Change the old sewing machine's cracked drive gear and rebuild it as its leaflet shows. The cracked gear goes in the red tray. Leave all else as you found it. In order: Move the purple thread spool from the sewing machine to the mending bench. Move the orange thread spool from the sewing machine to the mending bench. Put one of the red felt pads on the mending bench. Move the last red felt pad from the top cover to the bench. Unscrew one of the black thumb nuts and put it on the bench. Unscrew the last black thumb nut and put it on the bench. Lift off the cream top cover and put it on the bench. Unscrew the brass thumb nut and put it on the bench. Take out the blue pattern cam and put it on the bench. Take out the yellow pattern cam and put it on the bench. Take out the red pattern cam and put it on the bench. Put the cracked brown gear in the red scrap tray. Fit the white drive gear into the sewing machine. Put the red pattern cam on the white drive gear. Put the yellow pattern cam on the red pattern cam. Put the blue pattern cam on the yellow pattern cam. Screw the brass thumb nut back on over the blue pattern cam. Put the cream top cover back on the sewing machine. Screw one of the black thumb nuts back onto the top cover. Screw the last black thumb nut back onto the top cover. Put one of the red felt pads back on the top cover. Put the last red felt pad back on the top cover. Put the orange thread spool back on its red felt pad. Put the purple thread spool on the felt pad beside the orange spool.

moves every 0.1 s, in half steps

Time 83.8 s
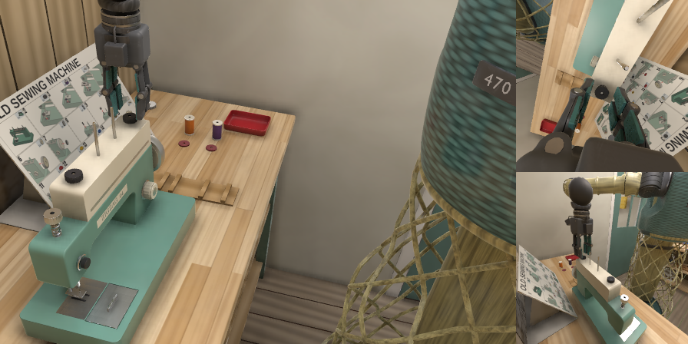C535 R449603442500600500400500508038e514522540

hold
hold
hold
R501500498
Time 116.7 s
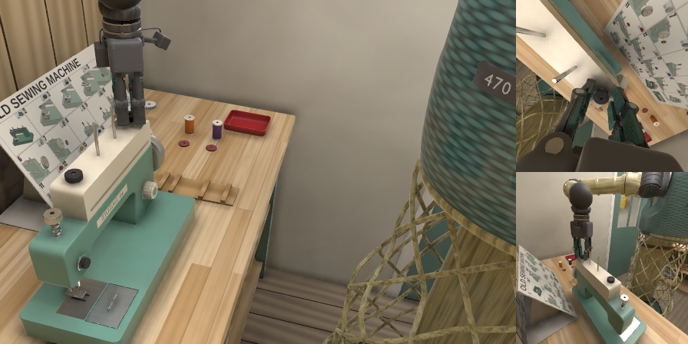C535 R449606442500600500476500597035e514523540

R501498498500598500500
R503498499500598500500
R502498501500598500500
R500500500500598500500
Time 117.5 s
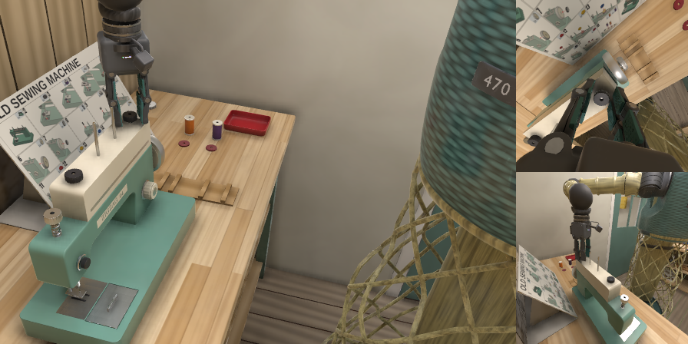C535 R449606442500600500595500530035e514522540

R503498499500598500500
R501500498500598500500
R501500498500598500500
R500498500500598500500
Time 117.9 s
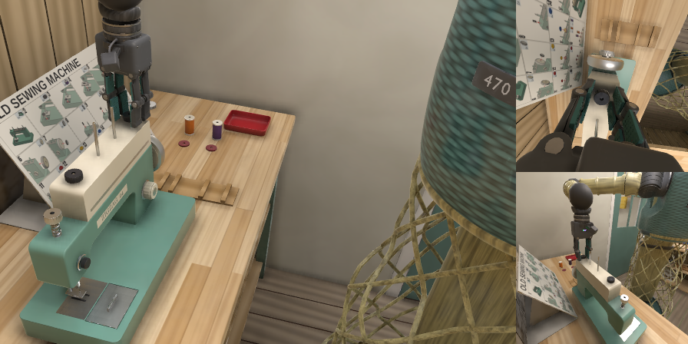C535 R449606442500600500590500457035e514522540

R500498500500598500500
R501498498500598500500
R501500498500598500500
R503500499500598500500
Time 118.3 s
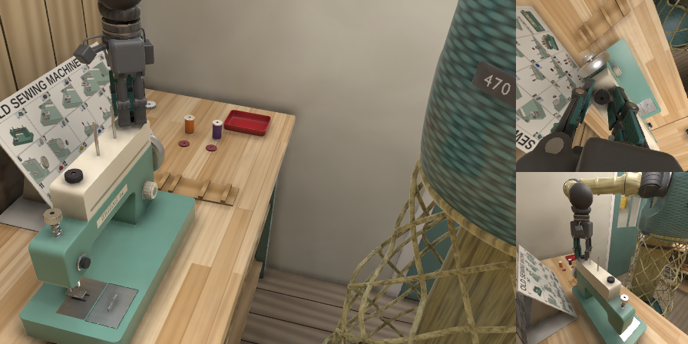C535 R449606442500600500536500407035e514523540

R503498499500598500500
R503498499500598500500
R501498498500598500500
R501500498500596500500
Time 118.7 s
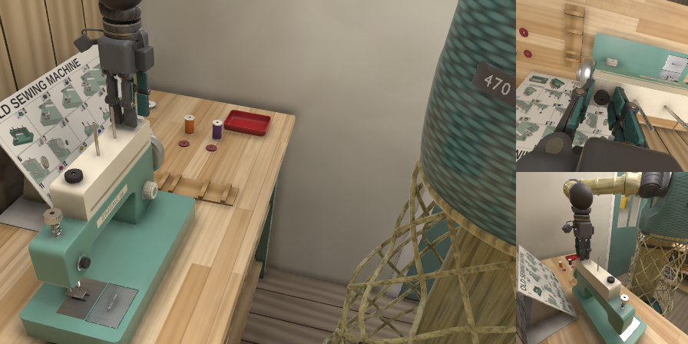C535 R449606442500600500462500408035e514523540

R501500498500596500500
R500498500500598500500
R500498500500598500500
R501500498500598500500
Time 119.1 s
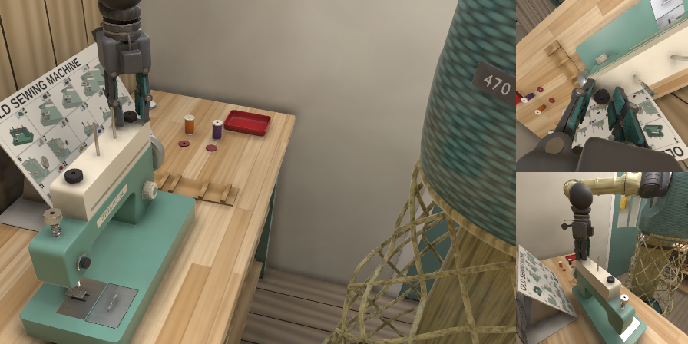C535 R449606442500600500409500458035e514523540

R501500498500598500500
R501498498500572500500
R501498498500532500500
hold
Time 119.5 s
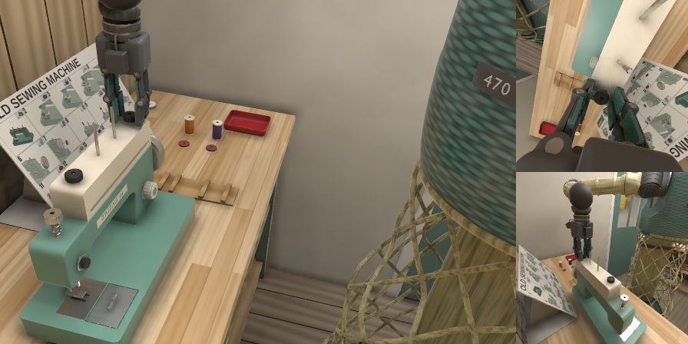C535 R449606442500600500400500509035e514524540

hold
R502502501
R504502501500500500477
hold
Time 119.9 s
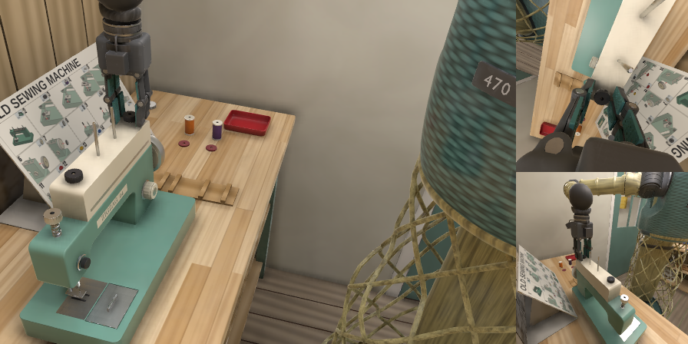C535 R449606442500600500400500509034e515524540

hold
hold
hold
hold
R503496499
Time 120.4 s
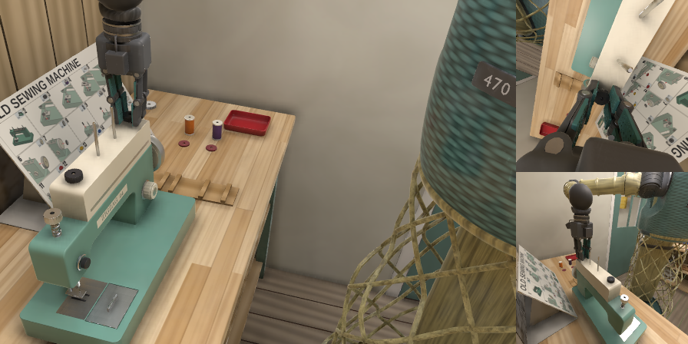C535 R449606442500600500400500509022e515524540

R503492499500492500500
R503492499502458501500
R503492499502420501500
R503492499500404500500
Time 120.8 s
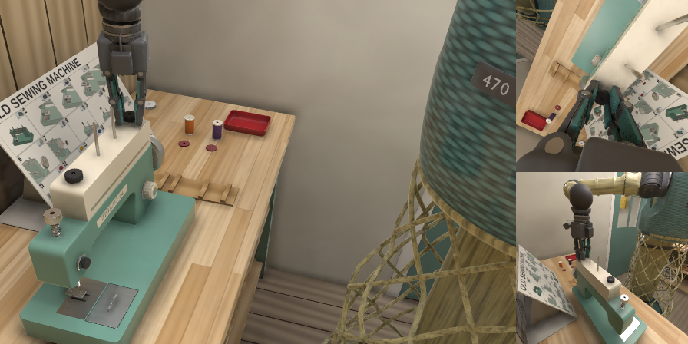C535 R449606442500600500403500477022e514524540

R503492499500402500500
R504492500500400500500
R504492500500400500500
R504492500500400500500
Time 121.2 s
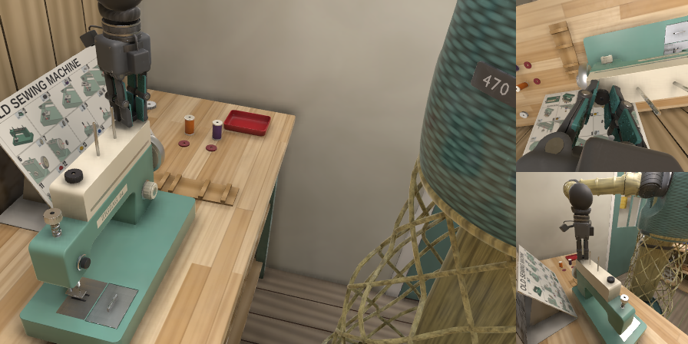C535 R449606442500600500444500417022e515524540

R504492500500400500500
R504492500500400500500e500492500
R504492500501402498500
R504492500503400499500
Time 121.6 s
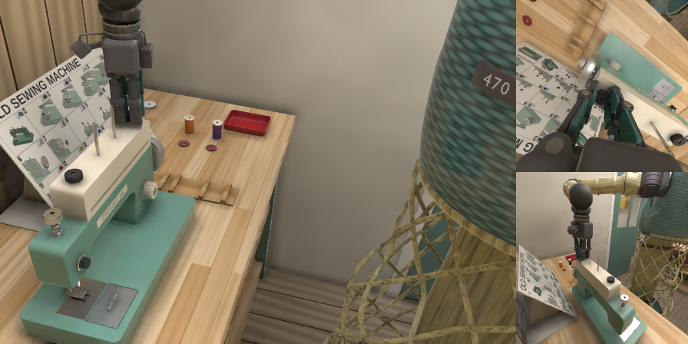C535 R449606442500600500516500401022e514522540

R506492502500400500500
R506492502500400500500
R504494501503402499500
R504494501503400499500
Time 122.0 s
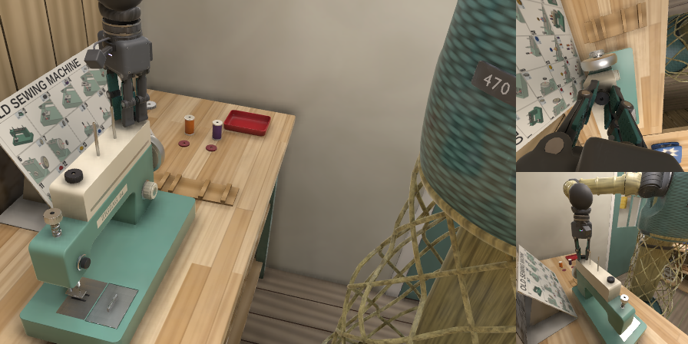C535 R449606442500600499580500439022e514522540

R504494501502400501500
R504494501502402501500
R504494501502402501500
R502496501500400500500
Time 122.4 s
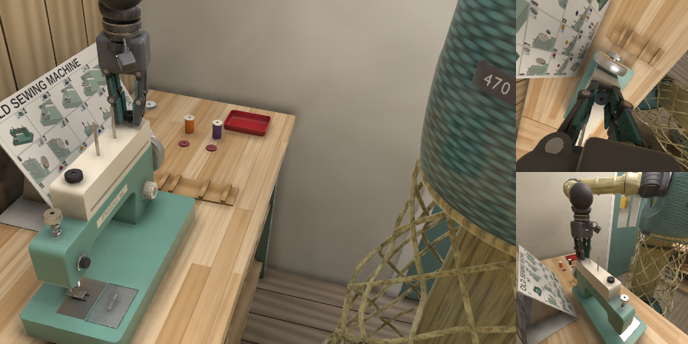C535 R449605442500600500600500510022e514522540

R502498501501400498500
R503498499503400499500
R503498499502400501500
R503498499500402500500
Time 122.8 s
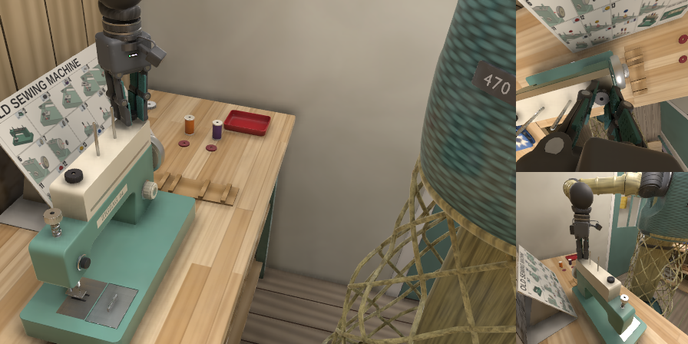C535 R449605442500600500565500576022e514522540

R502498501500404500500
R500500500500402500500
R503500499500402500500
R503498499500402500500
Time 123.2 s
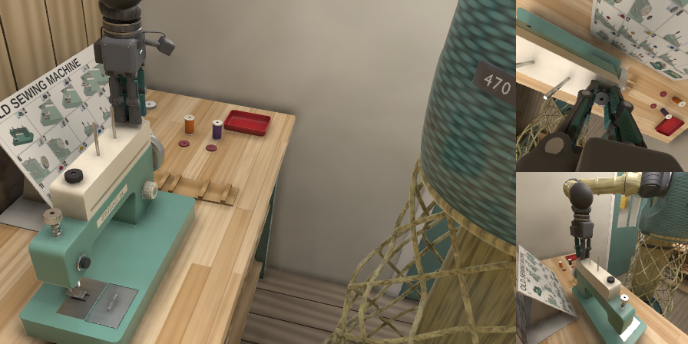C535 R449605442500600500495500600022e514522540

R502498501500402500500
R500498500500402500500
R501498498502428501500
R503498499502470501500
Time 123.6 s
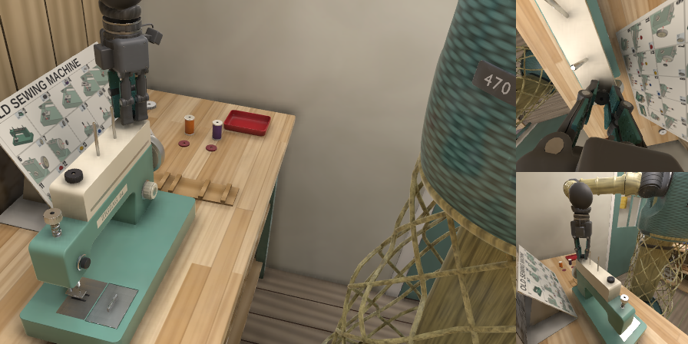C535 R449605442500600500434500575022e514522540

R503500499500494500500
hold
hold
R501494498
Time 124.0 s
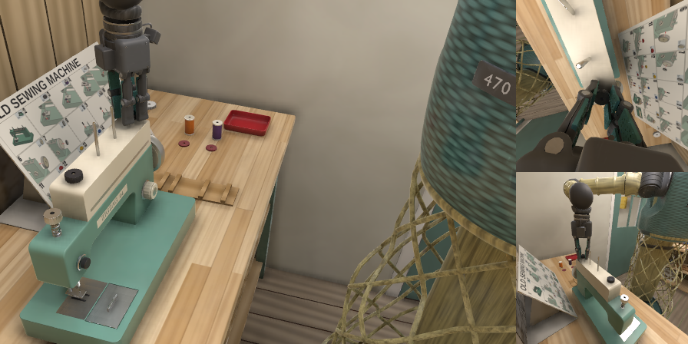C535 R449605442500600500432500573022e515523540

R501488498
R501482498
R503480499
R502478501
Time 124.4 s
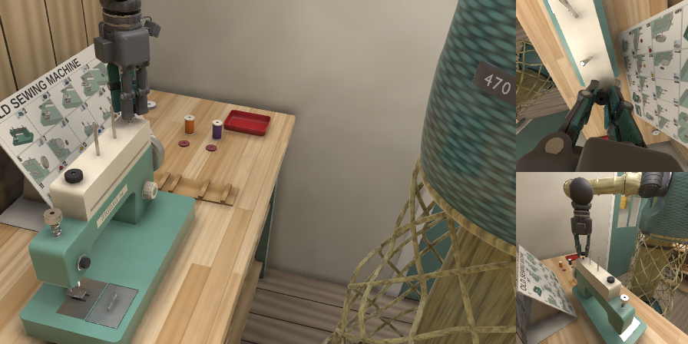C535 R450601442500600500432500573022e515523541

R500478500
R500486500
R501494498
hold
hold
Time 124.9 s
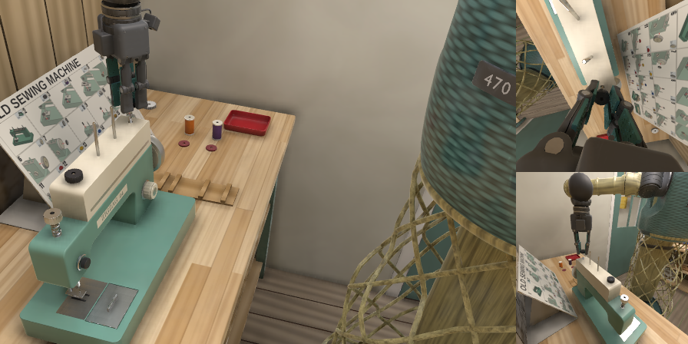C535 R450599442500600500432500573022e516523541

R501500503500502500500
R505498515500510500500
R511498528500520500500
R517498539500528500500e545516518
